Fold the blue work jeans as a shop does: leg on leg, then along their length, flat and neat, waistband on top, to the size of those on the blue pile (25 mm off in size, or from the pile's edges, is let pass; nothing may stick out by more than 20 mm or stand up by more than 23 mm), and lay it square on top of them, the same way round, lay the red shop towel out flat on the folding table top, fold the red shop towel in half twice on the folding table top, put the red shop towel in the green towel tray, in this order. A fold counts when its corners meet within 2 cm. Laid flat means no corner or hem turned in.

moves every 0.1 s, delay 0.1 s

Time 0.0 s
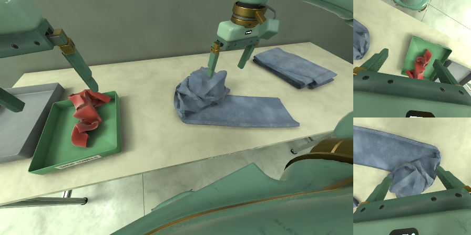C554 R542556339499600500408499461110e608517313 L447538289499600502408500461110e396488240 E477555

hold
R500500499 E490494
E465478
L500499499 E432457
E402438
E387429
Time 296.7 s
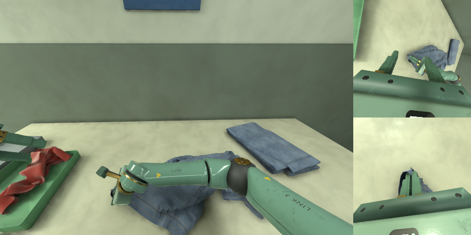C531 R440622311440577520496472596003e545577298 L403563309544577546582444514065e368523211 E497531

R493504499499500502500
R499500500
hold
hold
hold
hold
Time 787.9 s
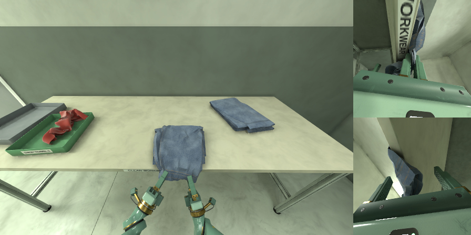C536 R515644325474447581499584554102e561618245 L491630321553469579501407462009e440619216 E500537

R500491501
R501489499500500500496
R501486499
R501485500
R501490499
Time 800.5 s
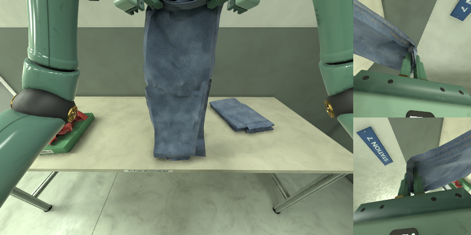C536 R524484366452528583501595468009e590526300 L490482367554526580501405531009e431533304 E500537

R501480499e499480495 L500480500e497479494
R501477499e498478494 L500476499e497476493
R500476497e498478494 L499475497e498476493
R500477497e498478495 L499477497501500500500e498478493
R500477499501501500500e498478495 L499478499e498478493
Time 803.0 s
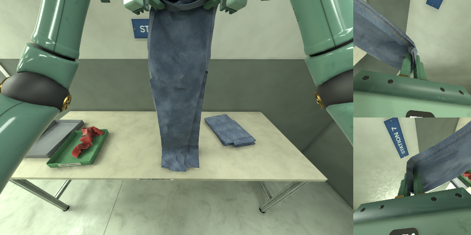C536 R524483381453528584501595469009e586522304 L490481381554526580501405530009e431526306 E500537

R500481499e499482499 L499481499e499482498
R500480499e499481499 L499479499e499480498
R501479499e500480499 L500479499e499480498
R501478498e500479499 L500478498e500479499
R500476498e500477499 L500476498e500477499
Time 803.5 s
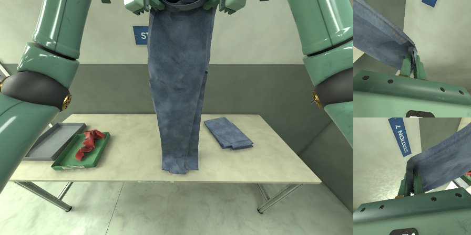C536 R524483382453528583501595468009e585522305 L490482383554526580501405530009e431526306 E500537

R500477498e500478499 L499476498e499477499
R500477499e500478499 L499476498e499477499
R500477499e500478499 L499477499e499477499
R501475499e499477499 L500475499e500476499
R501476498e500478499 L500476498e500477499
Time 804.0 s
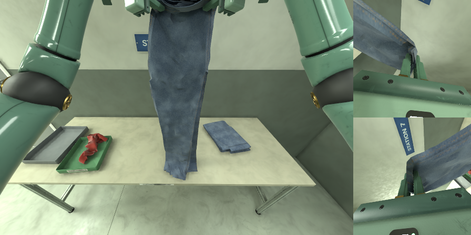C536 R524484383453528583501595468009e585522305 L490482384554526580501405530009e431525307 E500537

R501479498e500480499 L500478498e499480499
R500481498e500482500 L499481498e499482499
R500481498e500482500 L499481498e499482500
R500480499e500481500 L499480498e499481500
R501480499e501482500 L500480499e498481500
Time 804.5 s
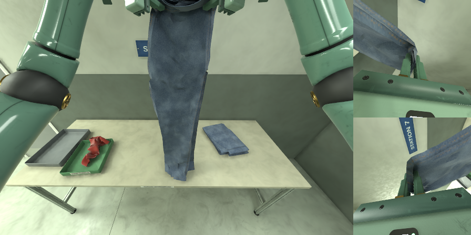C536 R524484383453528583501595468009e585522305 L490482384554526580501405530009e430525307 E500537

R501482498e502483500 L500482498e497483500
R501486498e502487500 L500486498e497487500
R500490498 L499490498
R500494498e500495500 L499493499e499494500
hold
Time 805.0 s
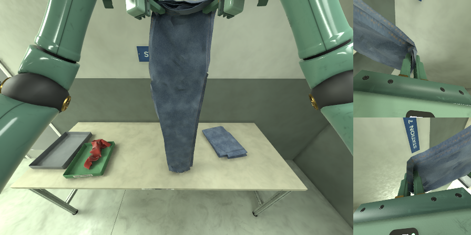C536 R524485383453528583501595468009e585524305 L490483384554526580501405530009e429527307 E500537

hold
hold
hold
hold
hold
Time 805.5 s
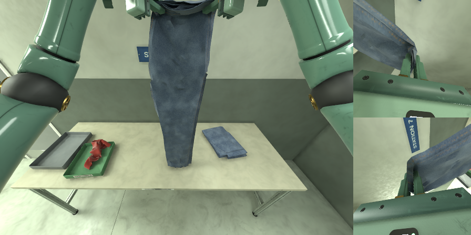C536 R524486383453528583501595468009e585525305 L490484384554526580501405530009e429527307 E500537

hold
R500497498
R500492498e499494500 L500493497e499494500
R500485498e499487500 L499484497e498485499
R500476497e498480500 L499476497e499477499
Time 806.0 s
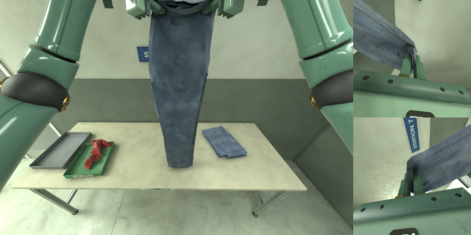C536 R524485383453528583501595468009e585523305 L490483384554526580501405530009e429526306 E500537

R500473497e498477500 L499473497e500474499
R500474498e499476500 L500473498e500474499
R501476498e500478500 L500476499e499476499
R501478499e500479500 L500478499e498478499
R500481499e500482500 L499481498e498482500
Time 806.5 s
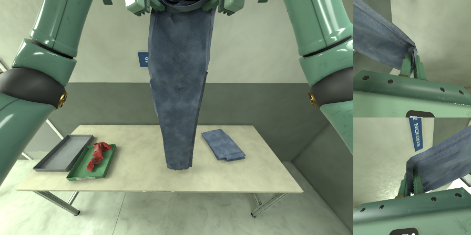C536 R524484384453528583501595468009e584522305 L490482384554526580501405530009e429524306 E500537

R500486498e502487500 L499486498e496487500
hold
hold
hold
hold
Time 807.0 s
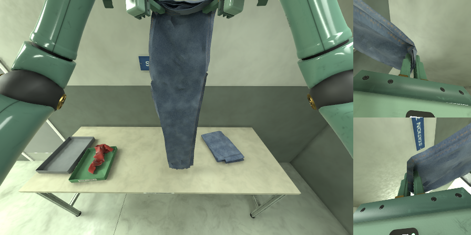C536 R524485384453528583501595468009e585525306 L490483385554526580501405530009e428526306 E500537

R500498498
hold
hold
hold
hold
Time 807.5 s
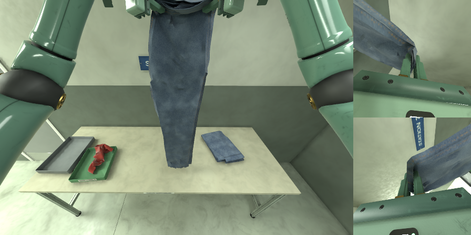C536 R524485384453528583501595468009e585525306 L490483385554526580501405530009e428526306 E500537

hold
hold
hold
hold
hold
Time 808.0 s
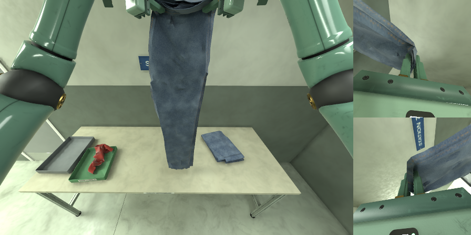C536 R524485384453528583501595468009e585525306 L490483385554526580501405530009e428526306 E500537

hold
hold
hold
hold
hold
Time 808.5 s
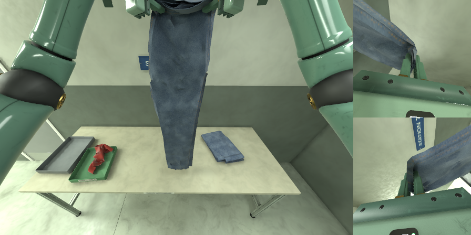C536 R524485384453528583501595468009e585525306 L490483385554526580501405530009e428526306 E500537

hold
hold
hold
hold
hold
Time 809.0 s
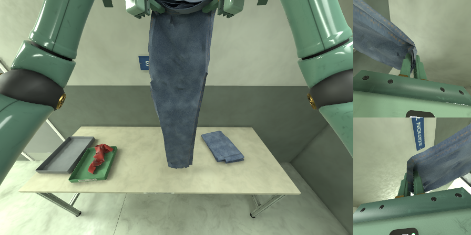C536 R524485384453528583501595468009e585525306 L490483385554526580501405530009e428526306 E500537

hold
hold
hold
hold
hold
hold
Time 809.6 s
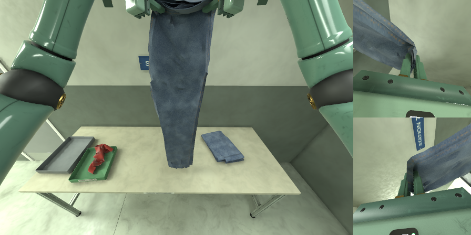C536 R524485384453528583501595468009e585525306 L490483385554526580501405530009e428526306 E500537

hold
hold
hold
hold
hold
